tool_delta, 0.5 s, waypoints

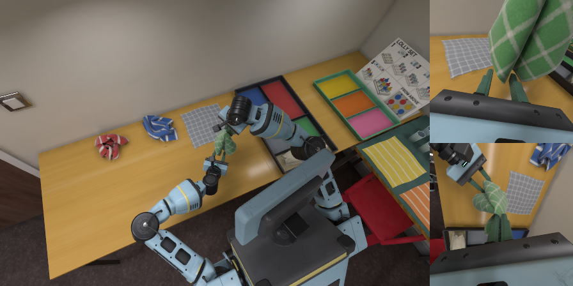R 89 813 501, -10 97 24, -74 -23 63, 2. L 66 1014 472, 23 38 90, 97 0 -25, 35. Base. Camera 1943, 4 89 46, 100 -4 0

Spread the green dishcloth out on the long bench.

R500500500500500500498 L500500499501500500500 B500500500
